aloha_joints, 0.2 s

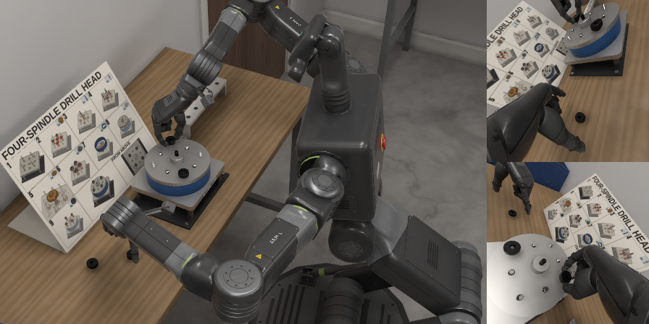R joints 124 26 -99 112 -101 64 -117, 473 15 134, 0 0 -100, 87 50 0, 8, tips 6 30 124, 23 62 125, 7 45 69, -10 42 62, -22 41 56. L joints 115 74 -102 103 115 -60 -35, 484 313 68, 0 0 -100, -53 85 0, 72, tips 15 12 123, 15 -106 124, 6 -44 74, -10 -40 66, -21 -39 60. Torso joints 180. Camera -45 1357 1391, 17 -71 -68, -97 -23 0
[1.999, 1.293, -1.778, 1.789, 2.004, -1.048, -0.610, 0.75, 0.015, 0.012, 0.123, 0.015, -0.106, 0.124, 0.006, -0.044, 0.074, -0.010, -0.040, 0.066, -0.021, -0.039, 0.060, 2.166, 0.458, -1.724, 1.957, -1.763, 1.110, -2.050, 0.09, 0.006, 0.030, 0.124, 0.023, 0.062, 0.125, 0.007, 0.045, 0.069, -0.010, 0.042, 0.062, -0.022, 0.041, 0.056, 0.180]

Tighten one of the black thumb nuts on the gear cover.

[1.999, 1.294, -1.777, 1.790, 2.003, -1.048, -0.610, 0.75, 0.015, 0.012, 0.123, 0.015, -0.106, 0.124, 0.006, -0.044, 0.074, -0.010, -0.040, 0.066, -0.021, -0.039, 0.060, 2.167, 0.456, -1.724, 1.957, -1.763, 1.111, -2.048, 0.00, 0.016, 0.038, 0.122, 0.017, 0.054, 0.123, 0.007, 0.045, 0.068, -0.010, 0.042, 0.062, -0.022, 0.041, 0.056, 0.180]
